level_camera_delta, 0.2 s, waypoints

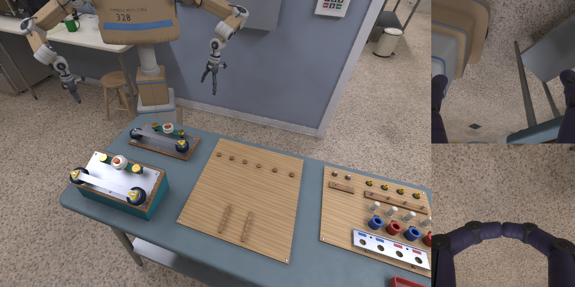R -798 799 1128, -1 100 -1, 69 0 -73, 0, tips 0 -8 130, 0 4 131. L -41 719 1172, -23 97 -12, 48 0 -88, 126, tips 0 75 146, 0 -74 147. Base. Camera 1653, 0 71 70, 100 0 0

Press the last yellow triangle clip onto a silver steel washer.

R498501499t500503498i500494497 L498499500500500500500 B500505495
